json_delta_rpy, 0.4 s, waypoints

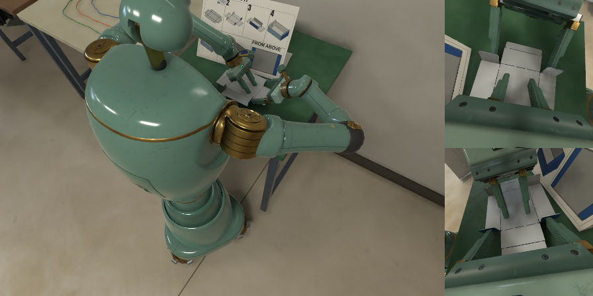R 451 -87 51, 1 81 -58, 100 -1 0, 110. L 452 -32 46, 0 -61 -79, -100 0 0, 40. Base. Camera -255 -436 942, 38 33 -86, 57 -82 -6

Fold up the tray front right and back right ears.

{"right": {"position": {"x": 0.4, "y": 8.5, "z": 0.2}, "rotation": {"roll": 0.6, "pitch": 0.1, "yaw": 0.2}}, "left": {"position": {"x": -0.7, "y": -1.2, "z": -10.3}, "rotation": {"roll": 0.4, "pitch": 0.2, "yaw": -0.1}}, "base": {"forward": 0.0, "left": 0.1, "turn_left": 0.0}}
